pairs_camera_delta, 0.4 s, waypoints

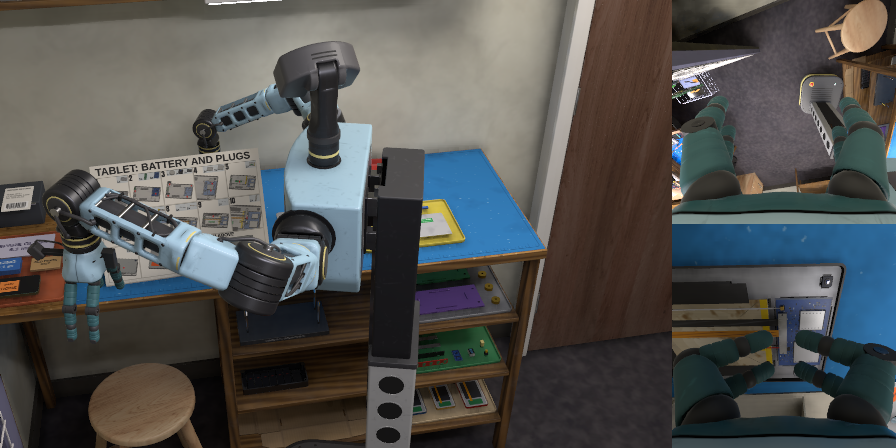R -350 -90 2409, -1 81 59, 98 -10 15, 19, tips 19 -17 109, 19 18 109, -19 18 109, -19 -18 109. L -400 139 1405, 0 81 59, 10 -58 81, 112, tips 19 66 131, 19 -66 131, -19 -66 131, -19 66 131. Base. Camera 2227, 1 -81 -59

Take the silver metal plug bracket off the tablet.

R: position x=-1 y=+13 z=+9 rotation rx=+0.0 ry=-0.4 rz=-0.3 grip=-6 thumb thumb_x=+0 thumb_y=+3 thumb_z=-1 index index_x=+0 index_y=-5 index_z=-2 middle middle_x=+0 middle_y=-5 middle_z=-2 ring ring_x=+0 ring_y=+5 ring_z=-2 | L: position x=+0 y=+0 z=+0 rotation rx=+0.0 ry=+0.0 rz=+0.0 | base forward=+0 left=+0 turn_left=+0.0
